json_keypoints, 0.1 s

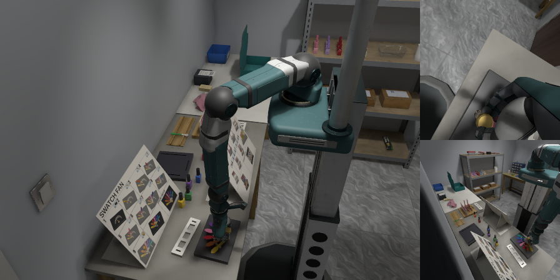R 269 240 81, -18 -58 -79, 22 76 -61, 19, tips 16 30 123, 23 64 125, 6 64 125. Base. Camera 104 1110 1193, 20 -77 -60, -97 -23 -3
{"arm": {"points": [290.1, 309.3, 176.4, 264.7, 224.7, 92.9, 273.4, 254.4, 69.2], "thumb": [15.7, 29.6, 123.2], "index": [23.4, 63.5, 125.2], "middle": [6.4, 63.7, 125.5]}, "base": [0.0, 0.0, 0.000]}

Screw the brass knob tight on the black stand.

{"arm": {"points": [319.3, 288.8, 177.0, 262.2, 230.8, 88.0, 275.7, 244.5, 73.6], "thumb": [17.5, 50.3, 115.7], "index": [21.8, 52.7, 121.7], "middle": [5.7, 49.1, 119.2]}}
